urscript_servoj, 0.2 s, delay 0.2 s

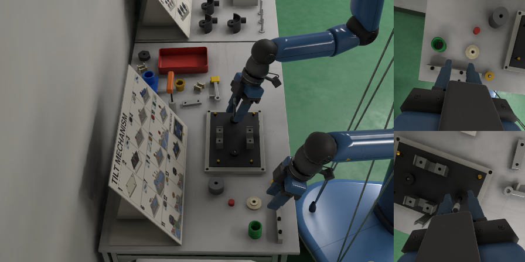R joints 3 -10 109 3 -75 -8, 466 -222 48, 42 4 -91, 8 -100 0, 35. L joints -8 1 104 8 -81 -17, 523 128 81, 39 -18 -90, -42 -91 0, 35. Torso joints 785. Base. Camera 999 860 1286, -24 -63 -74, -92 39 -4
servoj([0.0485, -0.1763, 1.9102, 0.0581, -1.3003, -0.1331]) # right
rq_move(160) # right
servoj([-0.1311, 0.0174, 1.8143, 0.1320, -1.4093, -0.2993]) # left
rq_move(161) # left
set_torso([0.785])
set_base([0.000, 0.000, 0.0000])

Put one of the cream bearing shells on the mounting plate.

servoj([0.0501, -0.1352, 2.1197, 0.0568, -1.5510, -0.1198]) # right
servoj([-0.1312, 0.0181, 1.8133, 0.1319, -1.4090, -0.2992]) # left
set_base([0.000, 0.000, -0.0001])
